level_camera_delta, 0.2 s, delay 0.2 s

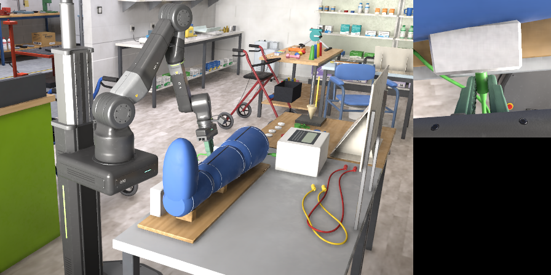R 41 680 1835, 20 98 -9, -44 1 -90, 15. Base. Camera 737, 1 31 95, 100 -3 0

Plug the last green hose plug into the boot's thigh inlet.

R515500493500500500485 B500500500
